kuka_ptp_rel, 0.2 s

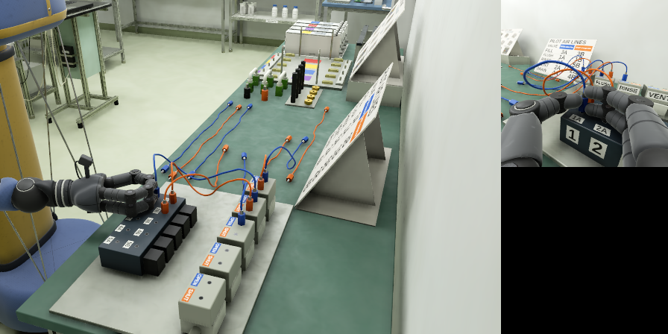R joints 43 70 -101 96 53 4 157, 766 -469 85, 92 38 0, 38 -92 6, 3, tips 0 -15 160, 15 8 161, -15 12 161. Torso joints 849. Camera 1176 -1233 622, -22 84 -49, 97 26 2

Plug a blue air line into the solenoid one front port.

PTP_REL {A1 -0.42, A2 -0.26, A3 0.04, A4 -0.51, A5 0.35, A6 0.24, A7 0.12}
GRIP(0.0)
